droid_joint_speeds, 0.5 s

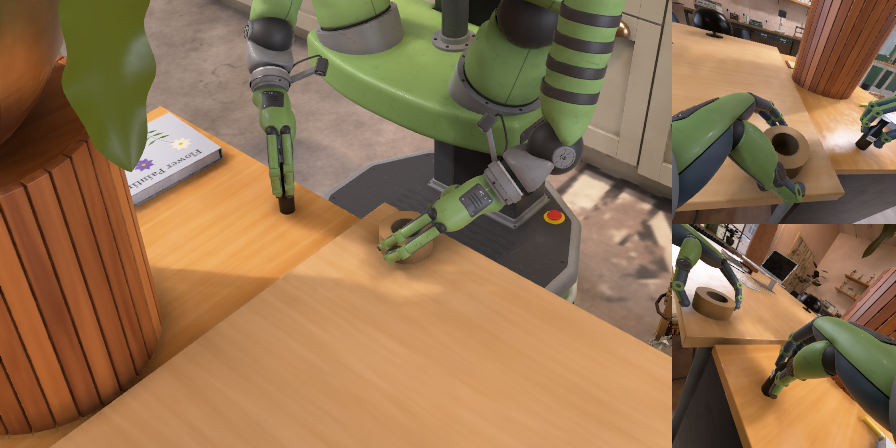R joints -67 46 -44 129 -31 -42 28, 534 107 30, 28 27 -92, 65 65 39, 29, tips 15 19 147, 23 63 144, 6 63 144. L joints 25 16 -15 136 98 45 -110, 487 321 22, 19 -68 -70, -98 -17 -10, 88, tips 16 8 143, 23 -94 144, 6 -95 144. Torso joints 280. Camera 1281 1023 946, -52 -56 -65, -69 72 -6

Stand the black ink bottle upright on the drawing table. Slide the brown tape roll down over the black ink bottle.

[0.00, 0.00, 0.00, 0.00, 0.00, 0.00, 0.00, 0.92, 0.000, 0.031, 0.001, -0.002, -0.017, -0.007, -0.001, -0.008, -0.003, 0.00, 0.00, 0.00, 0.00, 0.00, 0.00, 0.00, 0.37, 0.000, -0.004, 0.008, 0.000, 0.011, 0.000, 0.000, 0.005, 0.001, 0.000]
